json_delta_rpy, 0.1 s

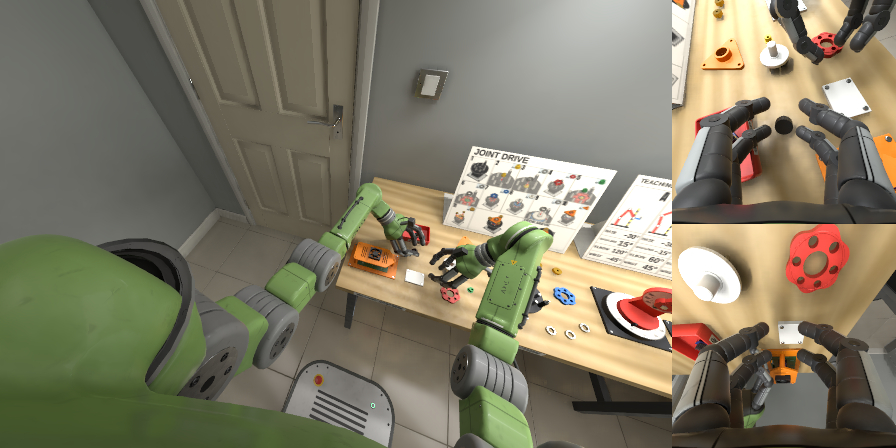R 517 -161 61, -1 46 -89, -100 -3 0, 31, tips 19 -24 147, 18 24 146, -18 23 146, -18 -23 147. L 595 -84 40, -8 -76 -65, -96 24 -16, 31, tips 18 23 146, 18 -23 147, -18 -23 147, -18 23 147. Base. Camera 105 26 710, 58 22 -79, 35 -94 0

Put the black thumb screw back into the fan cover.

{"left": {"position": {"x": -0.4, "y": -2.1, "z": -1.6}}}
